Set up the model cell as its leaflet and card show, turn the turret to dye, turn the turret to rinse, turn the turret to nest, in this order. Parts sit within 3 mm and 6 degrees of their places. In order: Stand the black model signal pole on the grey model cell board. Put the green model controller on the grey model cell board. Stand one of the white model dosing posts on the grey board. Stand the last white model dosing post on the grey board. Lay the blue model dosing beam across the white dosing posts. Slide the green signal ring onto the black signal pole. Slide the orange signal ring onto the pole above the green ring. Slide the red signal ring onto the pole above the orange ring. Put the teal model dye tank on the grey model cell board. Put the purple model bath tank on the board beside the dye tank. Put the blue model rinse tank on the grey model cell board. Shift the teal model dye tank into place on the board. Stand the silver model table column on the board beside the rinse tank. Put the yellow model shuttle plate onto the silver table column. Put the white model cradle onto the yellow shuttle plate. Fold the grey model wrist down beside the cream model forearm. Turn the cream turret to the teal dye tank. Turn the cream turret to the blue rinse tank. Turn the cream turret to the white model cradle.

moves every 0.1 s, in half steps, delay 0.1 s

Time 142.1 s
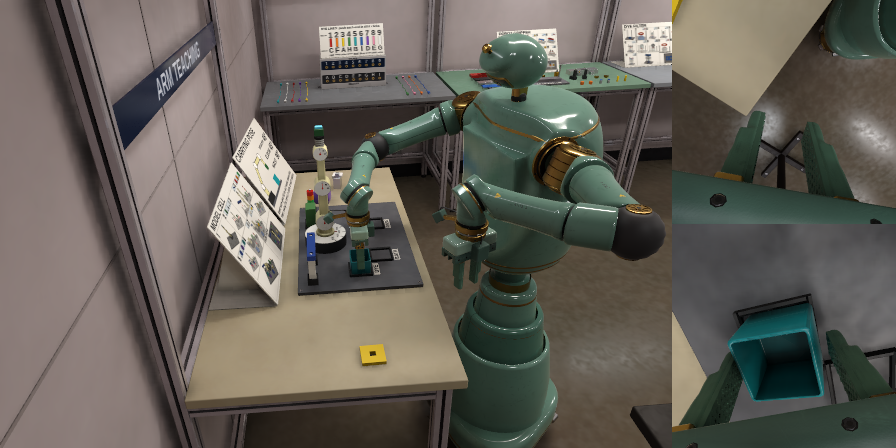C529 R507705563502600500495500600069e524642633 L564668481500600500589500545032e620610436

R509442518
R520454536
R534472565502502501500
R547490590502504501504
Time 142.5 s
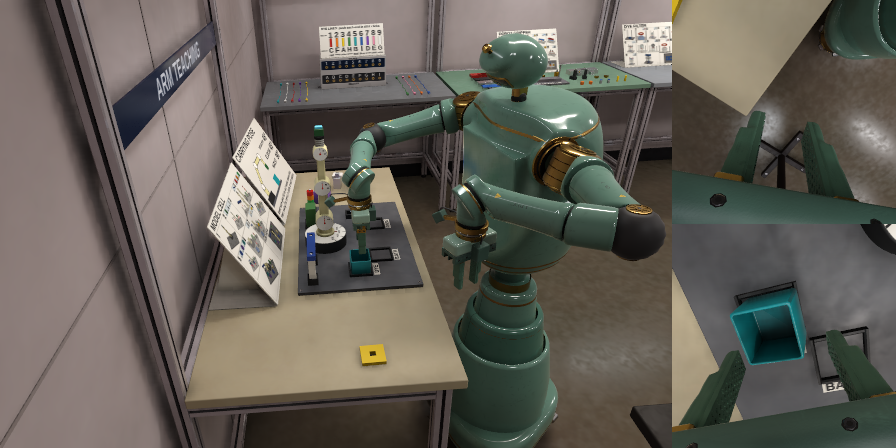C529 R509694567501600499495501600069e522636638 L564668481500600500589500545032e620610436

R555502603500506500500
R554508609500506500500
R540508613503504499500
R522508616503504499504
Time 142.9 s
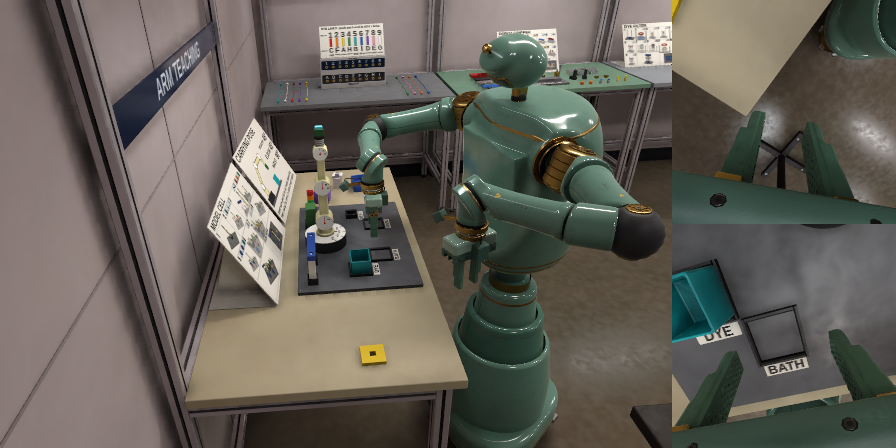C529 R519693588500600499499501600073e527636661 L564668481500600500589500545032e620610436

R501506618501506498500
R484506619501506498504
R473506619
R467508618502504501504
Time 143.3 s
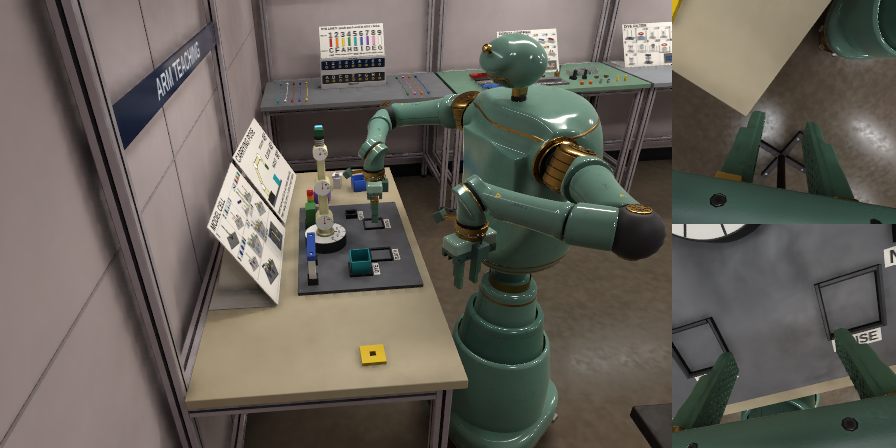C529 R520694614501600499503501600081e541632683 L564668481500600500589500545032e620610436

R454506611502506501500
R442506605500506500503
R433506600500506500500
R429504599502506501504
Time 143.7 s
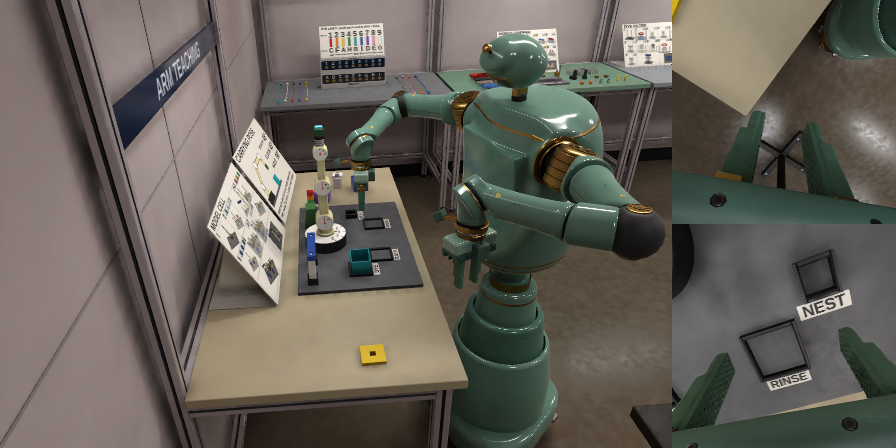C529 R511696638501600499506501600088e553627695 L564668481500600500589500545032e621610436

R427504599501506503500
R425504598
R426506596501504503500
R426506596502506501500
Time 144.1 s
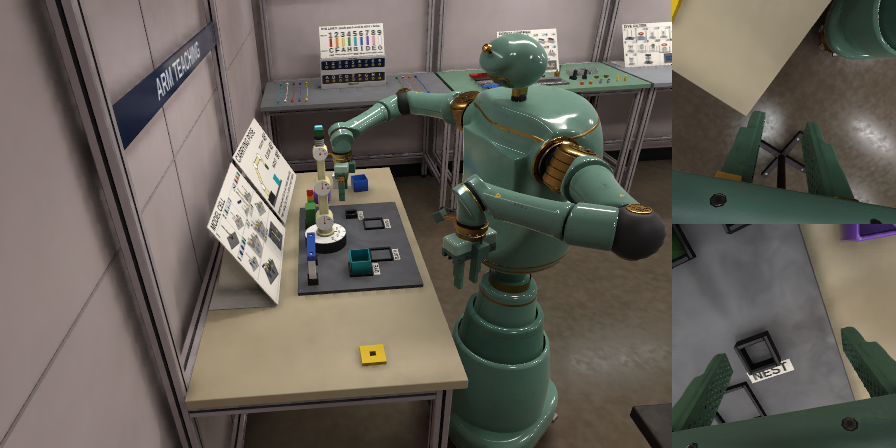C529 R495697660501600499510501599092e555626696 L564668481500600500589500545032e620610436

R429508593502506501500
R434508584501504503504
R449506562501504503500
R466504540
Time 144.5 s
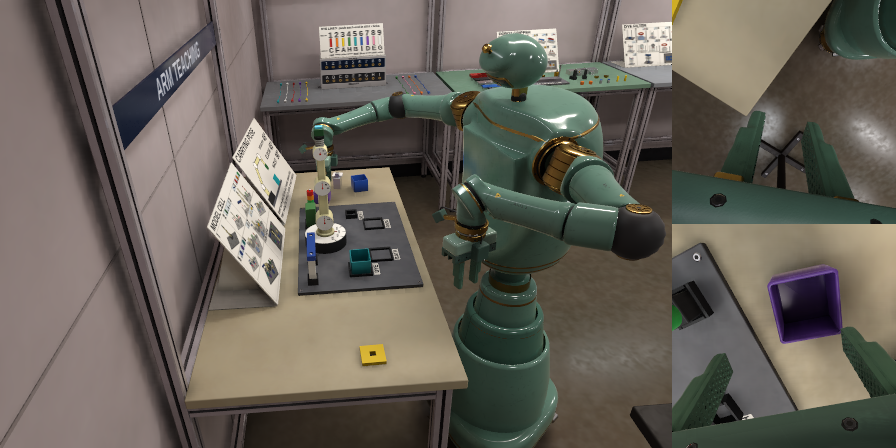C529 R480699681501600499514500599092e549628692 L564668481500600500589500545032e620610436

R484502516
R495500503
hold
R501500498
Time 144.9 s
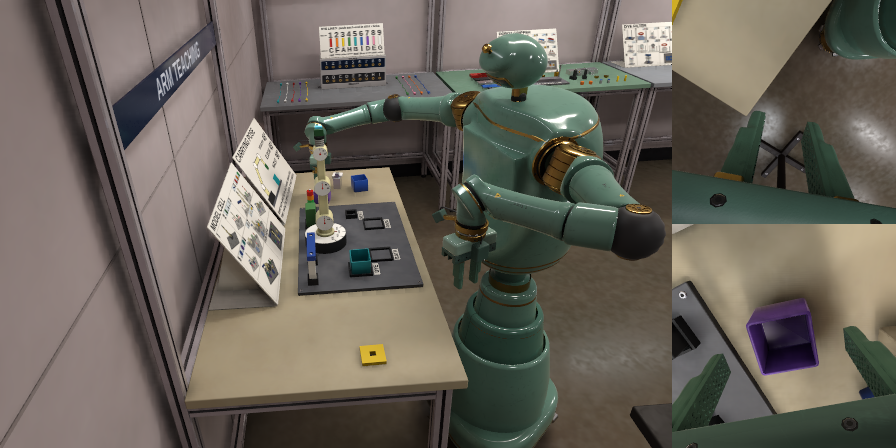C529 R475699686500600500515500599096e546629689 L564668481500600500589500545032e620610436

R501500498500500500503
hold
R500500500500500500495
hold
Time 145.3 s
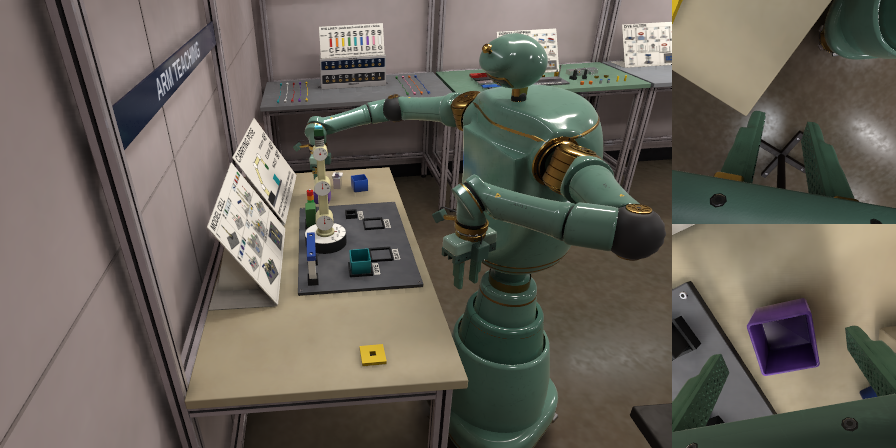C529 R475699686500600500515500599099e546629689 L564668481500600500589500545032e620610436

hold
R504504499500502500504
R506510500
R507522498500504500500
R505534497
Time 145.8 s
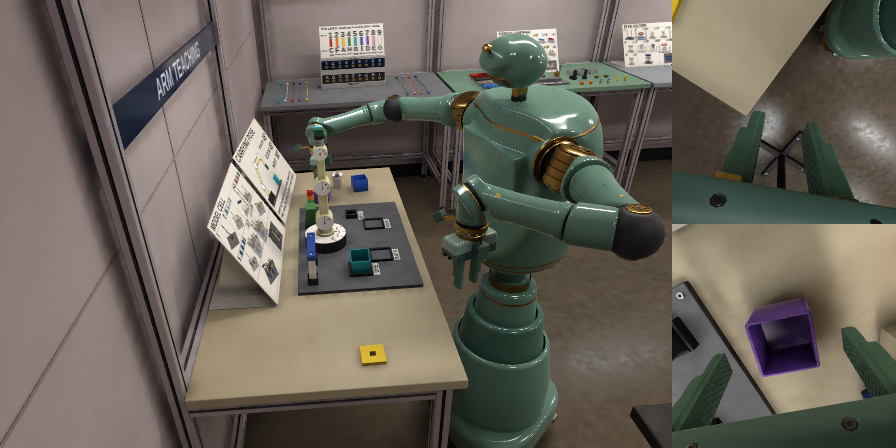C529 R476701686500600500516500599093e546629689 L564668481500600500589500545032e620610436

R503542499500502500500
R502540501
R502528501
R502514501
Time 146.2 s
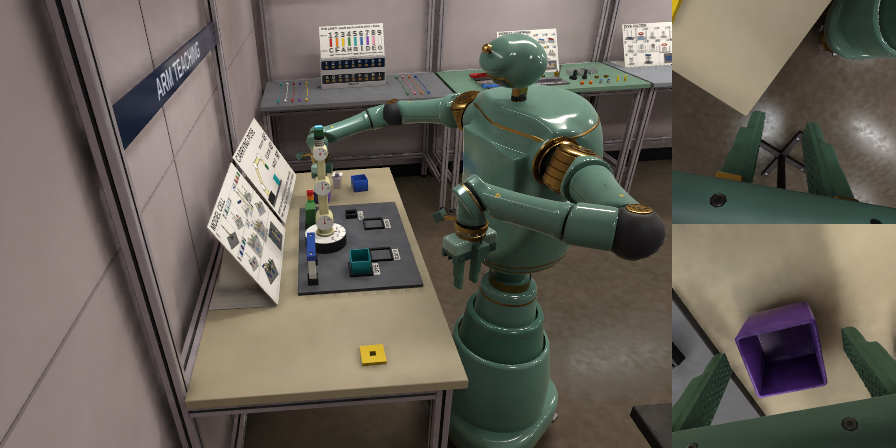C529 R477709686501600500518500598093e546633687 L564668481500600500589500545032e620610436

hold
R500500500
R500498500499500502460
R500498500500500500460
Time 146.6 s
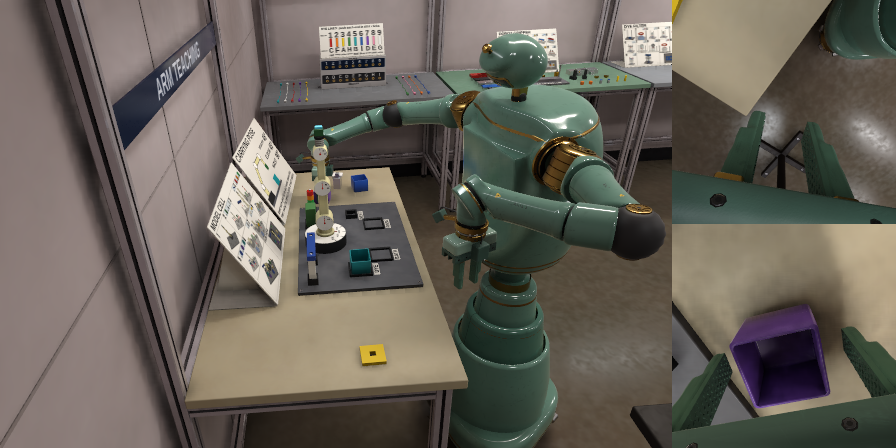C529 R477711686500600500518500598093e545634687 L564668481500600500589500545032e620610436

R502500501500500500473
hold
hold
R500500500
